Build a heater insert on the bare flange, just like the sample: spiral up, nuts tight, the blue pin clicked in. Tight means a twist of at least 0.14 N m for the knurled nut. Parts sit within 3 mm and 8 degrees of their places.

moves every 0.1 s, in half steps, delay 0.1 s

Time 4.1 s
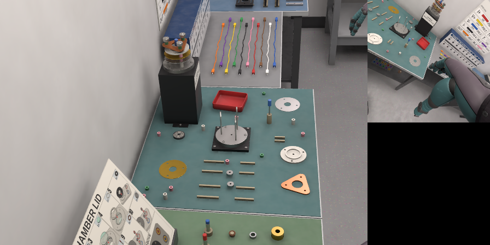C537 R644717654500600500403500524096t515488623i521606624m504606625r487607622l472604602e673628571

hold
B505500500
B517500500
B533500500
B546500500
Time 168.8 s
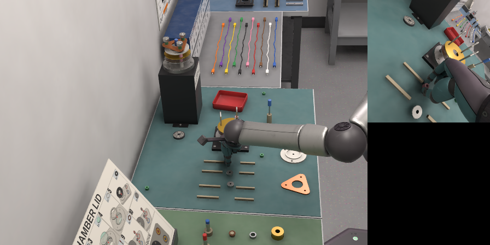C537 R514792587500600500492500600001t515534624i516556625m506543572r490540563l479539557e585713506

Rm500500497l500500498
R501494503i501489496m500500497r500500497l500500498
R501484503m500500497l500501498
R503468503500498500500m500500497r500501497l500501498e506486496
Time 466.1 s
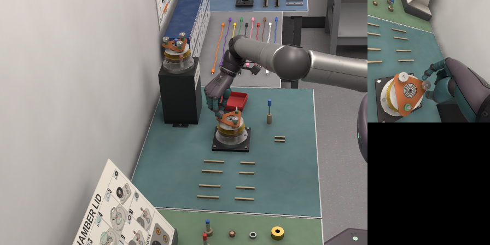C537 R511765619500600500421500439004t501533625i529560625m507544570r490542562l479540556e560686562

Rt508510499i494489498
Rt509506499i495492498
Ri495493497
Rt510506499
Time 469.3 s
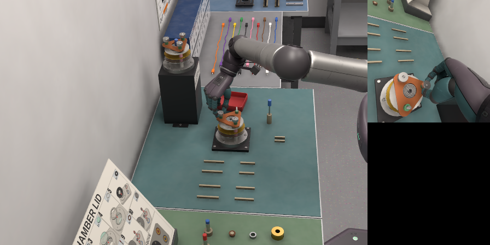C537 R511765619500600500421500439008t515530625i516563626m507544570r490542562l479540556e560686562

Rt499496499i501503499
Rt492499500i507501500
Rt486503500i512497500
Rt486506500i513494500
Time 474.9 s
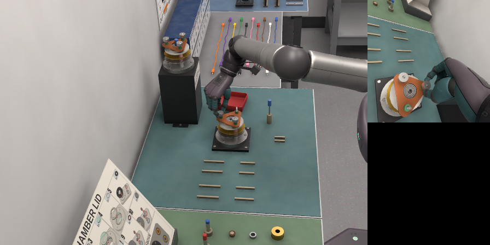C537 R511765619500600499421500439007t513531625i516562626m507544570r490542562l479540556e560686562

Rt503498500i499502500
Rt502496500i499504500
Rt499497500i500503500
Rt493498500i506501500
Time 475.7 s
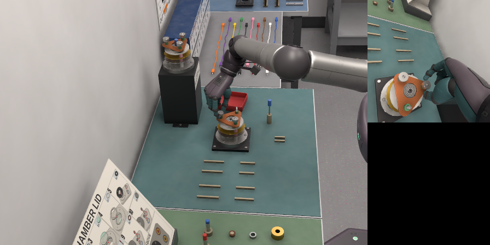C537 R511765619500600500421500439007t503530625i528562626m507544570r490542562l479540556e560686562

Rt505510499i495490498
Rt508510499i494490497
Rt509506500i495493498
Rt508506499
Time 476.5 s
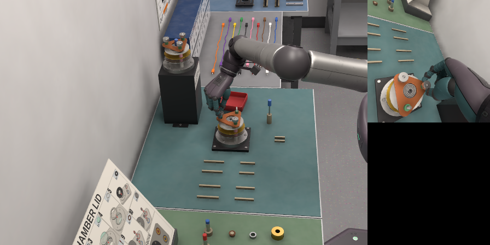C537 R511765619500600499421500439001t505535625i525558626m507544570r490542562l479540556e560686562

Rt509507498i496493497
Rt509507498i496492497
hold
Rt502498500i500501500
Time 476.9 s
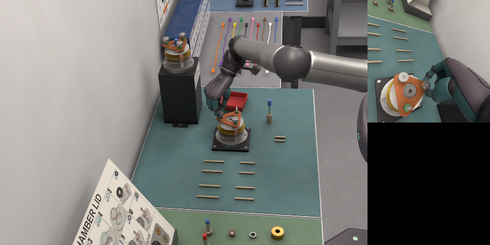C537 R511765619500600499421500439004t508533625i522561626m507544570r490542562l479540556e560686562

Rt500496500i502503500
Rt499496500i503503500
Rt496499499i503501499
Rt495502500i505499500
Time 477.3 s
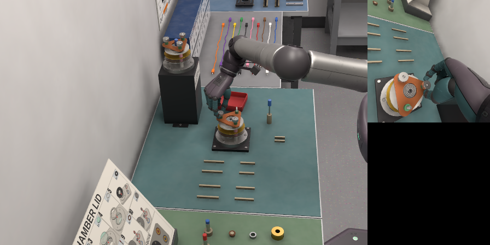C537 R511765619500600500421500439010t508529625i523564626m507544570r490542562l479540556e560686562

Rt494504500i506497500
Rt495504500i505496500
Rt499506500i501494499
Rt504508499i496492498
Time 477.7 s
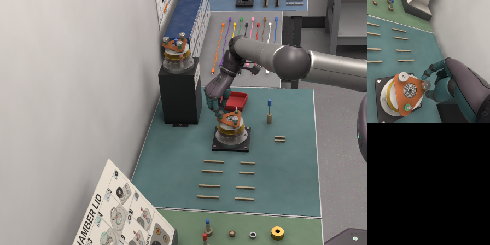C537 R511765619500600500421500439004t501532624i530560626m507544570r490542562l479540556e560686562

Rt508510499i494490497
Rt509506499i495493498
Rt508505500
hold
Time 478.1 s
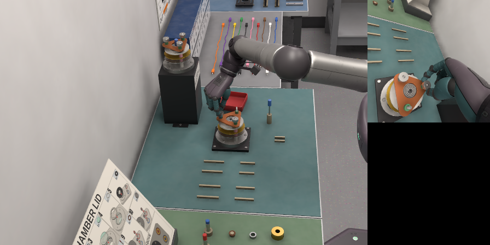C537 R511765619500600500421500439000t504536624i527557625m507544570r490542562l479540556e560686562

hold
Rt507506499i497493498
hold
hold
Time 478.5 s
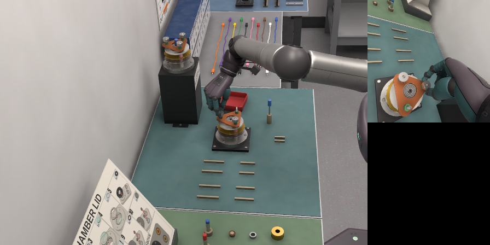C537 R511765619500600499421500439001t505535625i526558626m507544570r490542562l479540556e560686562

Ri497493497
hold
Rt505508498i497492497
Rt502504499i500496498
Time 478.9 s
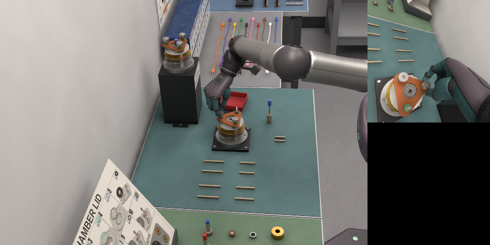C537 R511765619500600499421500439001t506535625i525558626m507544570r490542562l479540556e560686562

Rt498499500i503501500
Rt496497500i503503500
Rt499495500i500504500
Rt505494500i495506500
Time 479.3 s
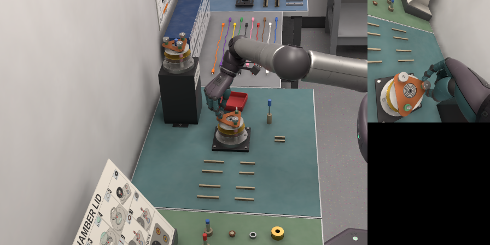C537 R511765619500600500421500439004t503533624i528560625m507544570r490542562l479540556e560686562

Rt510494500i490505500
Rt511496500i490504500
Rt499501500i501500500
Rt502500500i498501500m499500504r500500502l500500501
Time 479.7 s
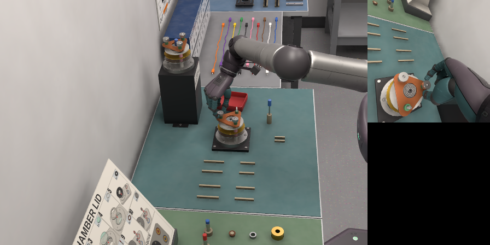C537 R511765619500600500421500439013t513527625i517566625m507544570r490542562l479540556e560686562

Rt502500500i497501500m499500505l500498503
Rt505506500i495499500r500499504l500499504
Ri498496500
Rt501506500i500495500
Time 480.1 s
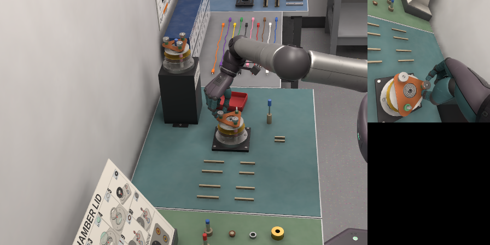C537 R511765619500600500421500439010t515530625i516566626m506544574r490541565l478539559e560686562

Rt500500499i500494500
Rt500504499i500497499
Rt501508498i501494498m500500499r500500499l501500499
Rt501514497i501490497m500500497r500500497l501500497
Rt501515496i501489497
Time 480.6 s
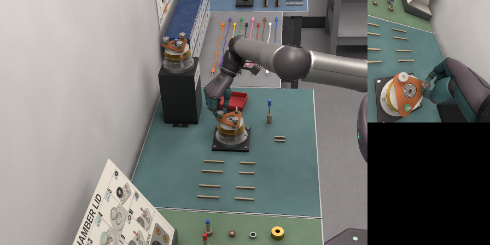C537 R511765619500600500421500439007t515531625i516563625m506544574r490541566l479539560e560686562

Rt501514496m500500497r500500497l501500497
Rt501513496i502489496m500500497r500500497l500500497
Rm500500497
Rm500500497r500500497l500500498
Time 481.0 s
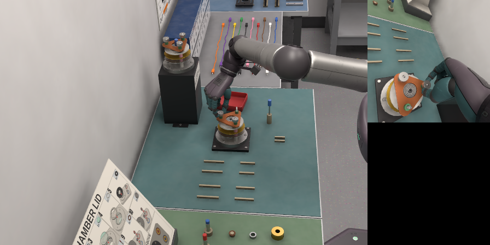C537 R511765619500600500421500439006t515532625i516562625m506544569r491540561l479539555e560686562

Rm500500497r500500497l500501498
hold
Rm500500497r499501497l500501498
hold
Rm500500497l500501498
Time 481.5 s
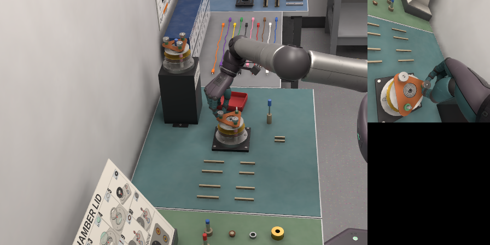C537 R511765619500600500421500439006t515532625i516563625m506545565r490541557l479541552e560686562

hold
Rm500501498r500501499l500501499
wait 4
Rt501508498i501492498m500500501r500500501l500500501
Rt500497500i500503500m500500502r500499502
Rt499495500i501505500m500500503l500499502
Rt495497500i505503500r500499502l501499502
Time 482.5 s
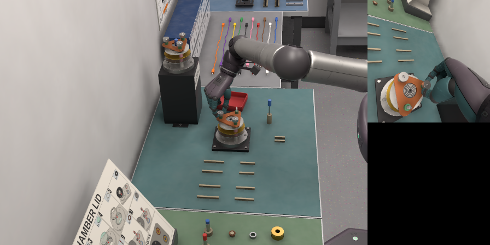C537 R511765619500600500421500439010t515530625i516565625m506545565r490541558l478542552e560686562

Rt490501500i510499500m500500502r500500502
Rt487506500i512495500m500500502r500500502l501500502
Rt490508500i509493500r500500502
Rt498509499i503492499m500500502
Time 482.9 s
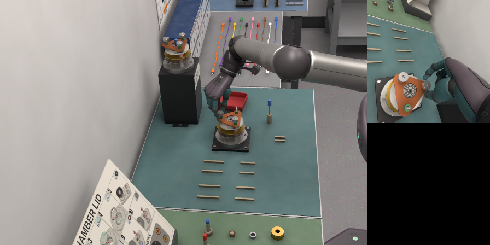C537 R511765619500600500421500439006t501533625i529562625m506545567r490541560l479541554e560686562

Rt506511499i497490498r500500501
Rt510512498i493488496r500500501l500500501
Rt511507500i494492498
Ri495492497
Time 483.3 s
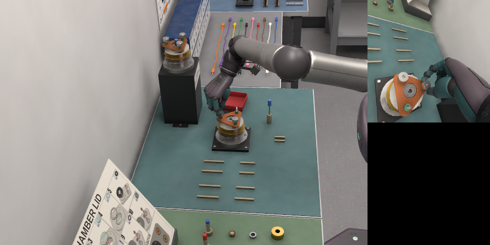C537 R511765619500600499421500439000t503538625i526558625m506545569r490541562l479541555e560686562

Rt511507499i496492497m500500501
Rt512509497i496492496
Ri495491496
Rt512510497i495491496r500500501
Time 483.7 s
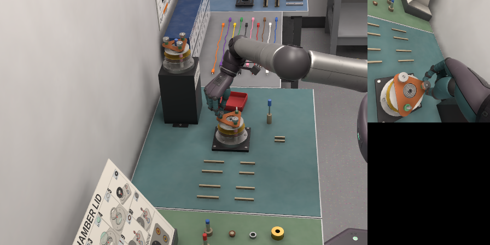C537 R511765619500600500421500439003t506535625i523560625m506545569r490541562l479541556e560686562

Rt512511496i495490496
Rt511513496i496489496
Rt510514496
Rt504500500i498501500
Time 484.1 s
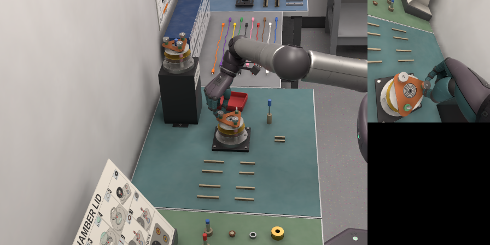C537 R511765619500600500421500439007t513531625i516562625m506545569r490541563l479541556e560686562

Rt503498499i499504500
Rt502496500i499505500
Rt499498500i503503500
Rt492500500i508500500
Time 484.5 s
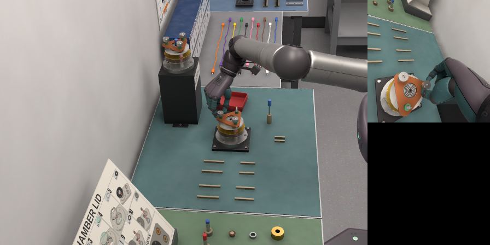C537 R511765619500600500421500439013t515528625i515567625m506545570r490541563l479541556e560686562

Rt487504500i513496500
Rt487507500i512493500
Rt493508499i506493499
Rt502510499i498491498
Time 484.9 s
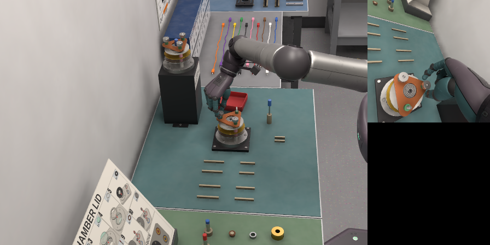C537 R511765619500600500421500439004t501534625i530561625m506545570r490541563l479541556e560686562

Rt509512499i494488497
Rt510512499i494488497
Rt511508499i495491497
Rt511508499
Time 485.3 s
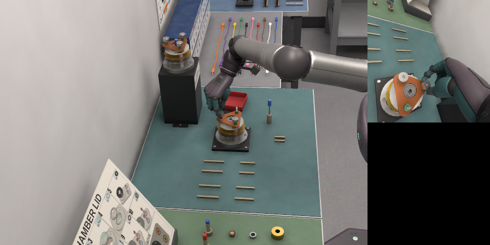C537 R511765619500600500421500439000t503537625i526558626m506545570r490541563l479541556e560686562

Rt512508498i495492496
Rt512509497i495491496
Rt513510497i495491496
Rt513511496i495490496
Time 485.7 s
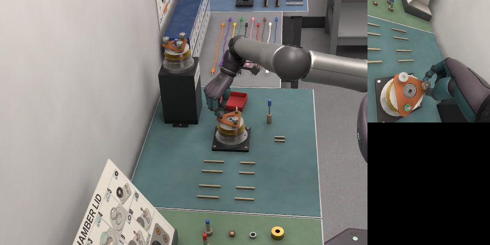C537 R511765619500600500421500439004t506534625i522560625m506545570r490541563l479541556e560686562

Ri495489496
Rt511513496
hold
Rt504498500i500502500
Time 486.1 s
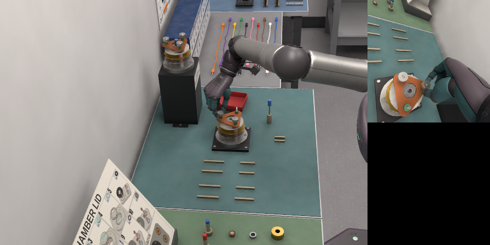C537 R511765619500600500421499439006t513532625i515562625m506545570r490541563l479541556e560686562

Rt503495500i499505500
Rt501496500i501504500
Rt495498500i505502500
Rt488503500i511498500
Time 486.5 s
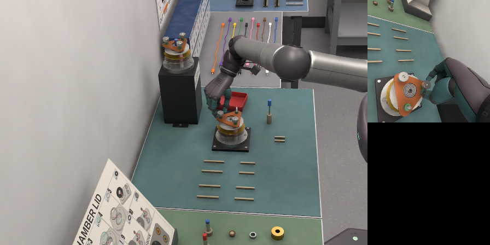C537 R511765619500600500421500439013t514528625i517566625m506545570r490541563l479541556e560686562

Rt486506500i513494500
Rt490508499i509493499
Rt499509499i502492498
Rt507512499i496489497
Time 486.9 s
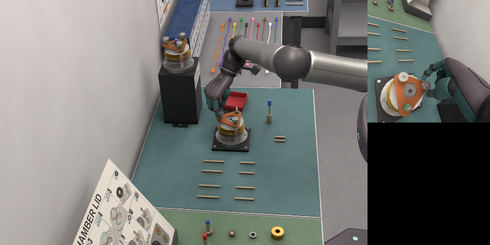C537 R511765619500600500421500439002t501535625i529559625m506545570r490541563l479541556e560686562

Rt511512499i494488497
Rt511508500i494491498
Rt511507499
Rt511508498i495492496
